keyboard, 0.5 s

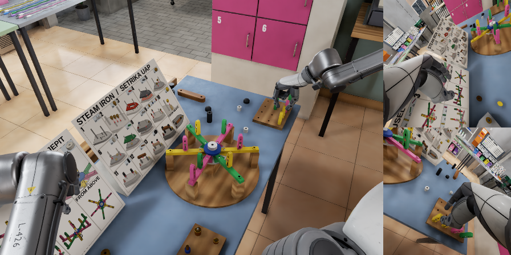R 337 699 925, 0 100 0, -87 0 49, 10, tips 16 32 134, 17 69 135, 7 48 80, -11 43 71. L -288 560 405, 0 100 0, 7 0 -100, 32, tips 15 -27 134, 25 -75 135, 7 -75 135, -11 -44 71. Base. Camera 804, -1 66 76, 100 2 0

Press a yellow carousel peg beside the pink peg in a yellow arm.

R> d2 f28 w1 L> x1
